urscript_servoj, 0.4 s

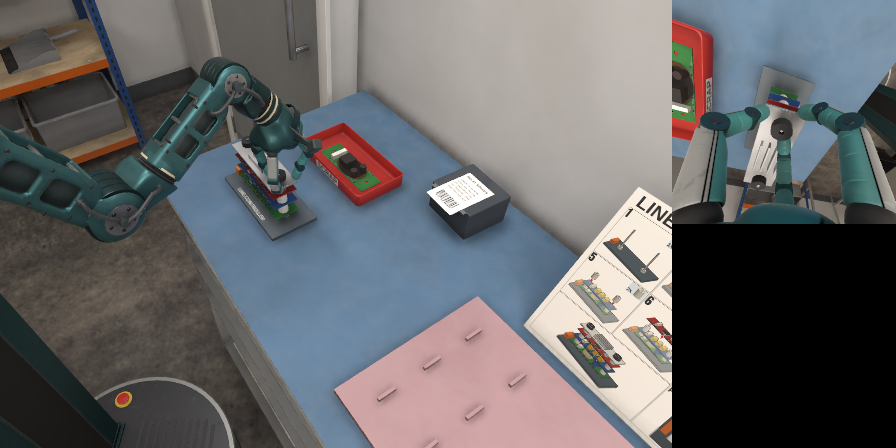R joints -45 24 96 -15 -83 -160, 436 322 128, 0 0 -100, -93 -38 0, 41, tips 0 -28 153, 24 14 152, -26 15 153. Torso joints 782. Base. Camera 544 -406 790, 0 67 -74, 100 -1 -1
servoj([-0.7932, 0.4166, 1.6783, -0.2579, -1.4408, -2.7893])
rq_move(184)
set_thumb([0.000, -0.028, 0.153])
set_index([0.024, 0.014, 0.152])
set_middle([-0.026, 0.015, 0.153])
set_torso([0.782])
set_base([0.000, 0.000, 0.0000])

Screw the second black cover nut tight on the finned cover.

servoj([-0.7673, 0.4643, 1.5972, -0.2421, -1.4048, -2.8032])
rq_move(204)
set_index([0.025, 0.014, 0.152])
set_middle([-0.024, 0.014, 0.152])
set_base([0.000, 0.000, 0.0001])
